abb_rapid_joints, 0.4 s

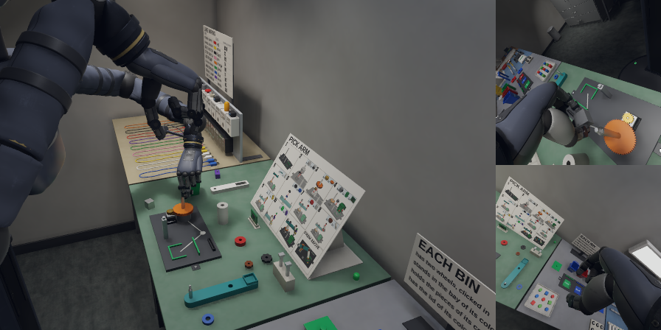R joints 93 70 -44 119 92 -103 37, 421 -301 557, 0 0 -100, 98 19 0, 23, tips 14 21 124, 15 74 125, 6 43 74, -10 40 66, -21 39 59. L joints 59 54 -81 99 106 -62 -74, 430 181 148, 1 -1 -100, 28 96 0, 12, tips 16 -27 124, 16 -63 126, 7 -45 63, -10 -43 56, -22 -42 51. Torso joints 822. Base. Camera 426 -872 788, 17 87 -47, 98 -18 1
T_ROB_R: MoveAbsJ [93.2,69.8,-44.1,119.5,92.1,-102.8,37.2], vmax, fine, tool0;
T_ROB_R: g_MoveTo 22.8;
T_ROB_R: Set_thumb [14.5,20.7,124.1];
T_ROB_R: Set_index [14.8,73.6,125.1];
T_ROB_R: Set_middle [6.4,43.3,74.0];
T_ROB_R: Set_ring [-9.8,39.9,65.7];
T_ROB_R: Set_little [-21.1,38.7,59.3];
T_ROB_L: MoveAbsJ [59.1,54.3,-80.8,99.5,106.0,-61.9,-73.8], vmax, fine, tool0;
T_ROB_L: g_MoveTo 11.7;
T_ROB_L: Set_thumb [16.2,-27.4,124.0];
T_ROB_L: Set_index [15.8,-62.8,125.8];
T_ROB_L: Set_middle [6.7,-45.5,62.6];
T_ROB_L: Set_ring [-10.0,-43.2,55.9];
T_ROB_L: Set_little [-22.1,-42.2,50.6];
Set_torso [821.8];
Set_base [0.0,0.0,0.0];

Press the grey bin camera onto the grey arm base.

T_ROB_R: g_MoveTo 23.2;
T_ROB_R: Set_thumb [14.6,20.6,124.2];
T_ROB_R: Set_index [14.8,73.3,125.1];
T_ROB_R: Set_middle [6.3,43.7,73.4];
T_ROB_R: Set_ring [-9.9,40.0,65.7];
T_ROB_R: Set_little [-20.8,38.6,59.2];
T_ROB_L: MoveAbsJ [60.9,49.9,-81.2,99.8,106.9,-72.0,-83.1], vmax, fine, tool0;
T_ROB_L: g_MoveTo 0.0;
T_ROB_L: Set_thumb [18.0,-44.4,119.0];
T_ROB_L: Set_index [17.7,-45.3,120.3];
T_ROB_L: Set_middle [6.7,-45.5,62.5];
T_ROB_L: Set_ring [-10.1,-43.4,55.9];
T_ROB_L: Set_little [-21.7,-42.2,50.5];
